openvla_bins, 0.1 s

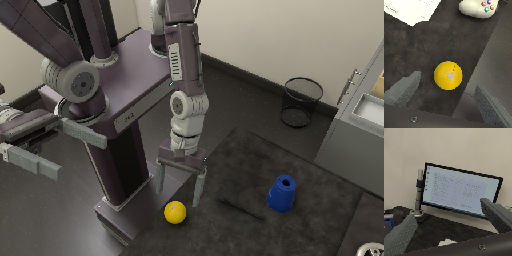R -200 48 545, 91 33 -24, -36 37 -86, 110. L -38 175 806, -12 88 46, -93 -26 26, 93. Camera 796, -1 -68 -73

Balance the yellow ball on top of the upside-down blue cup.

128 128 128 128 128 128 255 128 131 130 128 128 128 215
